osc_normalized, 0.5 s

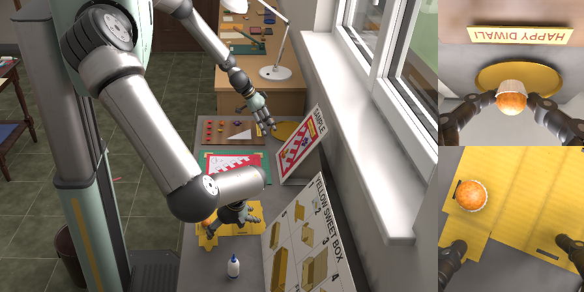R 335 -122 30, -14 26 -96, 88 48 0, 100, tips 0 -60 145, 23 103 129, 0 58 146, -23 103 129. L 543 449 71, 59 -7 -81, 12 99 0, 31, tips 0 26 144, 23 -90 139, 0 -23 146, -23 -90 140. Base. Camera 294 -985 963, 2 81 -58, 100 -3 -1

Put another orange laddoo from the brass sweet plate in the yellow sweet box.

[0.000, 0.000, 0.000, 0.000, 0.000, 0.000, -0.59, 0.000, 0.000, 0.000, 0.000, 0.000, 0.000, 0.000, 0.000, 0.000, 0.000, 0.000, 0.000, -0.555, -0.434, 0.002, 0.006, 0.006, -0.157, 0.75, 0.000, 0.000, 0.000, 0.000, 0.000, 0.000, 0.000, 0.000, 0.000, 0.000, 0.000, 0.000, 0.000, 0.000, 0.000]
